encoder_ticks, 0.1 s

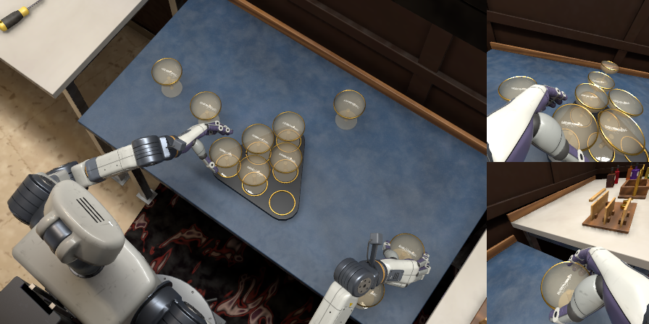R joints 10 43 6 107 15 -71 91, 595 -484 875, 65 22 -73, 33 -95 0, 80, tips 15 -1 125, 21 95 125, 4 93 125, -13 89 121, -27 90 109. L joints 16 24 -29 132 12 -76 84, 503 60 885, 29 -68 -68, -92 -39 0, 96, tips 15 13 123, 21 -106 124, 4 -106 126, -13 -106 122, -28 -101 104. Torso joints 618. Base. Camera 39 -521 2560, 26 28 -92, 65 -76 -5
2159,2532,2121,3265,2220,1244,3088,80,15,-1,125,21,95,125,4,93,125,-13,89,121,-27,90,109,2226,2321,1713,3551,2184,1181,3007,96,15,13,123,21,-106,124,4,-106,126,-13,-106,122,-28,-101,104,618,0,0,2048

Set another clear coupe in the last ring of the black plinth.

2136,2534,2106,3346,2251,1226,3077,65,17,10,126,21,85,126,4,91,125,-13,89,122,-27,90,109,2241,2329,1744,3585,2195,1125,3023,96,15,13,123,21,-106,124,4,-106,126,-13,-106,122,-28,-104,103,618,0,0,2048
